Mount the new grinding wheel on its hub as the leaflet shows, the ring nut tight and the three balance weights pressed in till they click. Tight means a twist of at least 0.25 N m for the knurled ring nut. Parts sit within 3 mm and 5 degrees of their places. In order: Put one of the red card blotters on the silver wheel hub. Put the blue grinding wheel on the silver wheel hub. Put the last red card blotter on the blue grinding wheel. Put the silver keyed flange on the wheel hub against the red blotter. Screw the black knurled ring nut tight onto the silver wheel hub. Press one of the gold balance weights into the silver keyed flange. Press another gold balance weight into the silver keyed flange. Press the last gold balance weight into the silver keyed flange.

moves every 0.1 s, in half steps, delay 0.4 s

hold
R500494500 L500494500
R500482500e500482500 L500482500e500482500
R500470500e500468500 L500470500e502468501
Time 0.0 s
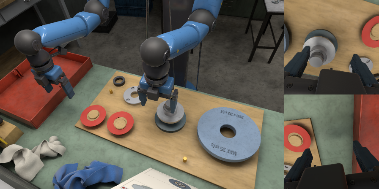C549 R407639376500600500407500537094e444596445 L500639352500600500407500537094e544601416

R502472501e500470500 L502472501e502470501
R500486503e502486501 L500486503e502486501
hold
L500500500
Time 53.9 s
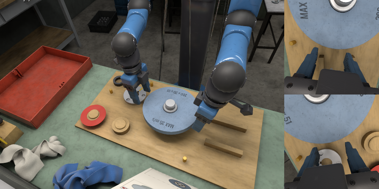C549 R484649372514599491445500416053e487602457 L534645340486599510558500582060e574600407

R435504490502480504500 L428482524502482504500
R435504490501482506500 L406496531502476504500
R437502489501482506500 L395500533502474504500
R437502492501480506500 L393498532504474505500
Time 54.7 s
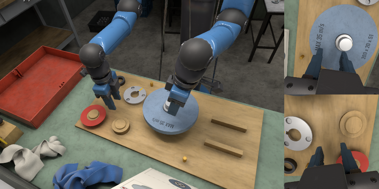C549 R457651368509600497472500404040e478597446 L510634347481598508539500592040e566598406

R435504488501480506500 L396504531501474506500
R437504489501482506500 L402514530501474506500
R438504490499482504500 L411538527501476506500
R443504491499482504500 L421560524500480507500
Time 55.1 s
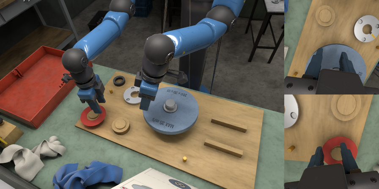C549 R442652365506600499486500401040e471593440 L486634354476597505520500598040e557595406

R451502492499486504500 L429570523498482506500
R459500492499488504500 L436568520499484504500
R465500494499490504500 L449552515499486504500
R474500496499492504500 L467536508498490503500
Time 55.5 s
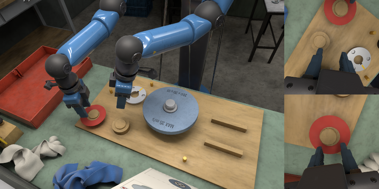C549 R428653362503600500501500400040e464586433 L465640361472596501501499600040e547591407

R486500499 L485518504
hold
R502498501500500500500
hold
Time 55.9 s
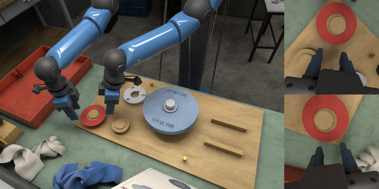C549 R419654361500600500510500401040e459581429 L452654364470595497489500599040e538585407

R502502501 L500502500
R500516500 L499516502
R500530503 L498528503
R500532503 L499530502
